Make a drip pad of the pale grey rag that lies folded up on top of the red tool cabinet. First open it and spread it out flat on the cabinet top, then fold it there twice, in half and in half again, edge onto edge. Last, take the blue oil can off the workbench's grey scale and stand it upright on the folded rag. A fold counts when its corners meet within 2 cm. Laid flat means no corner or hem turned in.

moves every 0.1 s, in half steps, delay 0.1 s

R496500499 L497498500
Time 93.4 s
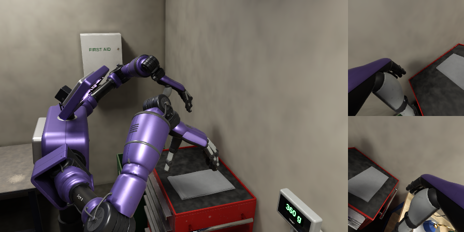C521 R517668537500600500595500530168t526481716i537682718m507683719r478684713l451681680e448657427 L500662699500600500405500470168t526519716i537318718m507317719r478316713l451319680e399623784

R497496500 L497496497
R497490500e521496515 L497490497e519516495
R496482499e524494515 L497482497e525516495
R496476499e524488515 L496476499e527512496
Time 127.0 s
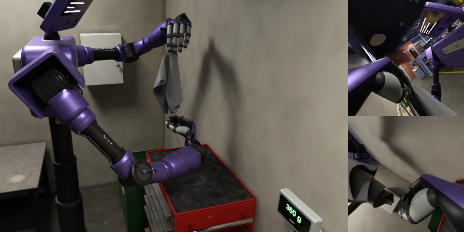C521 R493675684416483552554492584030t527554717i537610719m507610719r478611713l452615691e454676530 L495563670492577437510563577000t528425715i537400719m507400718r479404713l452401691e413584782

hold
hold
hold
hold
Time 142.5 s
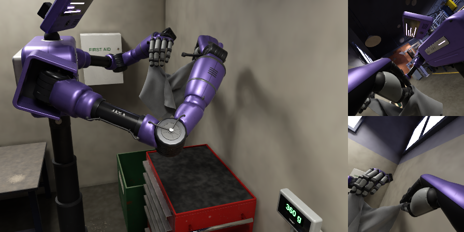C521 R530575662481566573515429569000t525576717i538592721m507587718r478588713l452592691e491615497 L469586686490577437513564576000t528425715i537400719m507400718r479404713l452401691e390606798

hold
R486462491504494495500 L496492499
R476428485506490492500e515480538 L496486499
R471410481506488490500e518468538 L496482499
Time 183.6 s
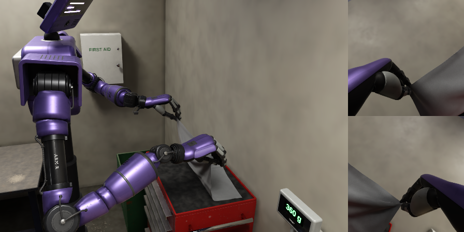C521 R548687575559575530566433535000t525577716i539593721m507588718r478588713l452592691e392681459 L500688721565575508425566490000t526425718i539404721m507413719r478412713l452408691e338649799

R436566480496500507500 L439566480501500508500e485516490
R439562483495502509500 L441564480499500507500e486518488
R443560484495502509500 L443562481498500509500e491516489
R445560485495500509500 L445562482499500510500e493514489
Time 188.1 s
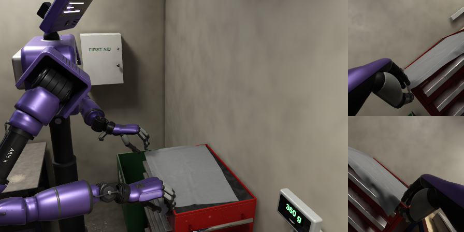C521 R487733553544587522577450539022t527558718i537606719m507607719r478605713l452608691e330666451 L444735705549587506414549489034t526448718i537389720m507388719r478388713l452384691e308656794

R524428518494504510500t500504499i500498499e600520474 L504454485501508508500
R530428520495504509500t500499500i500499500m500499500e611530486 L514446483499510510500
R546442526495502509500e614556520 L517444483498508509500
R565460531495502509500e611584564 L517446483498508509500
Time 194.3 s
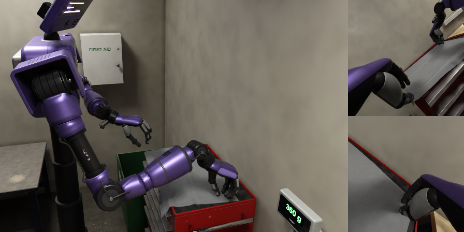C521 R566739589505600501595495530012t526563717i537601719m507601719r478602713l452606691e427692515 L447721700541591502409541496034t526449718i537388720m507388719r478387713l452384691e316651798

R519502503501496498500
R524502502500496497500
R524502502t500501500
R526500503501496498500
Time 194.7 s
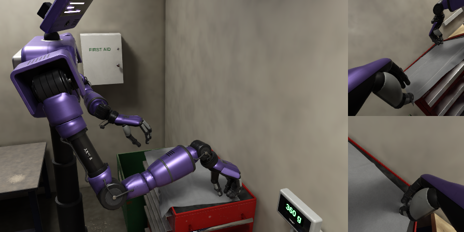C521 R570739589504600500595496532013t526562718i537601719m507601719r478602713l452606691e432689516 L447721700541591502409541496034t526449718i537388720m507388719r478387713l452384691e316651798

R526500503
R529500503501496496500t500502500
R527500502501496496500
R524500502
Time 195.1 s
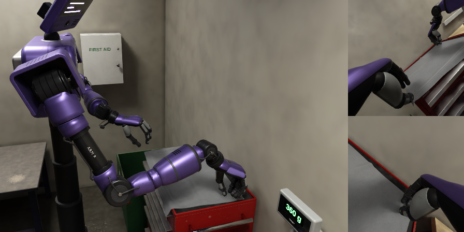C521 R577739591504600500593496536013t527562718i537601719m507601719r478602713l452606691e438686517 L447721700541591502409542495034t526449718i537388720m507388719r478387713l452384691e316651798

R524500502503498497500
R522500502
R517500501501498496500
R512500502501498496500
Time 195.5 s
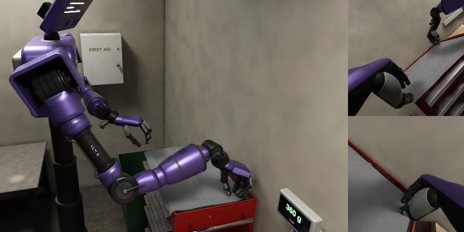C521 R582739591503600501593497537012t527562718i537601719m507601719r478602713l452606691e442684518 L447721700541591502409542495034t526449718i537388720m507388719r478387713l452384691e316651798

R504500501t499502499
hold
hold
hold
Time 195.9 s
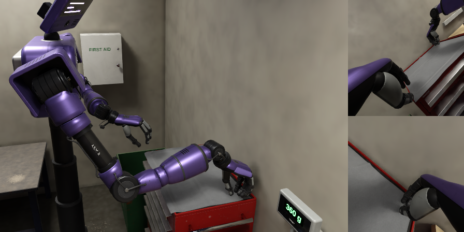C521 R584739591504600501592496538011t526564717i537601719m507601719r478602713l452606691e442684518 L447721700541591502409541495034t526449718i537388720m507388719r478387713l452384691e316651798

hold
R498496499t500499500i500501500m500501500r500501500l500501500 L498500499l500499500
R497478497t500495500i500504500m500504500r500504500l500504500 L500504497t500502500i500497500m500497500r500498500l500497500
R493460496t500494500i500504500 L503506497502500501500
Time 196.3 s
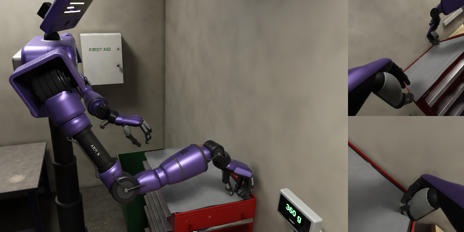C521 R584739591505600501592495538012t526564717i537601719m507602719r478602713l452606691e442684518 L447721700541591502409541496034t526449718i537388720m507388719r478387713l452383691e316651798

R485452496t500496500 L504506495504498501500t500502500i500498500m500498500r500498500
R477456494t500496501i500504500m500503500r500504500l500503500 L504504495504498501500
R452458483500502497500t500491501i500509500m500509500r500509500l500509500 L502506494
R425460471502502494500 L504506495504500501500
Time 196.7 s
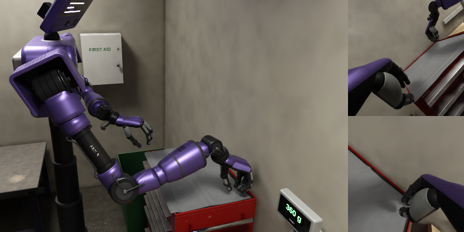C521 R581730591506600501592494538021t526558717i537605719m507606719r478606713l452610691e441684516 L449722700541591504409541495039t526451718i537385720m507385719r478385713l452381691e318654796

R405470464504502493500 L501504496504498501500
R403478463505502494500 L501502496
R405484464503504497500 L504504495502500501500
R405484464501504498500 L505506497504500501500
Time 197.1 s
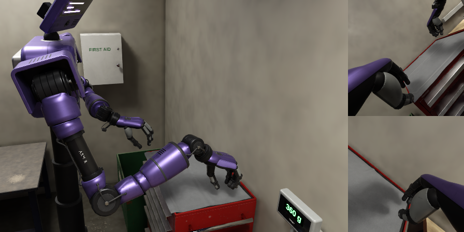C521 R561722583517598505592482534037t526550718i537613719m507614719r478614713l452618691e416694502 L450724699540592507408540496039t526451718i537385720m507385719r478385713l452381691e320657794

R402484467501502498500 L505506497504498501500
R402482465501502498500 L502506494
R403482463501502498500 L502504494504498501500
R403486466500502497500 L503504497
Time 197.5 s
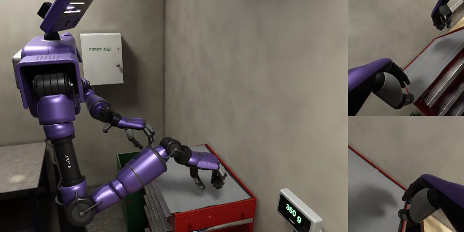C521 R540717576524597508592475531037t526550718i537614719m507614720r478615713l452618691e393697492 L451725698539592509408539496039t526451718i537385720m507385719r478385713l452381691e323660792

R406500468498504496500 L505506497
R409512471495504496500 L504506495502500501500
R413524474492502494500 L503504497504498501500
R418532476491502492500 L504504495504498501500
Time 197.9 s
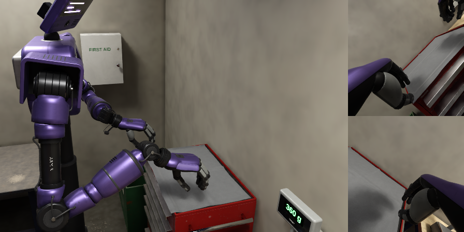C521 R521717569531595507591468528038t526550718i537614719m507614720r478615713l452618691e367696487 L453727698538592512408538496039t526451718i537385720m507385719r478385713l452381691e325662790

R420538477492502494500 L504506495e534504494
R420536477494502492500 L505506497503500503500e532504496
R418536476492504491500 L505506497504500501500e528508492
R423534477492504491500 L501504496
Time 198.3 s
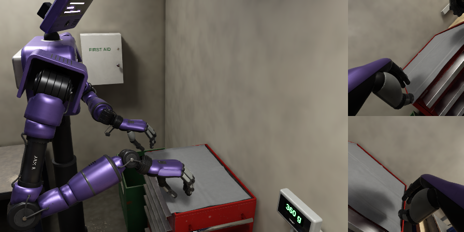C521 R504724564539592502588462528038t526550718i537614719m507614720r478615713l452618691e339691486 L455728697536592515407537496039t526451718i537385720m507385719r478385713l452381691e328664788

R451522487 L498502496502498501500
R483510496
L501500498500500500500
hold
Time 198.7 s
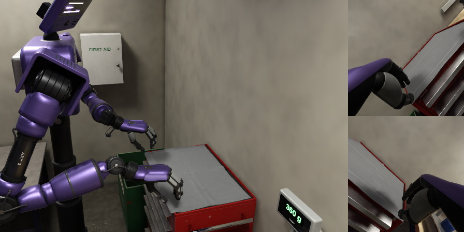C521 R496727562543590499587459528038t526550718i537614719m507614720r478615713l452618691e329688488 L455729697536592516407537495039t526451718i537385720m507385719r478385713l452381691e329665787

hold
hold
R496498499 L496498499
R497500500 L497498497
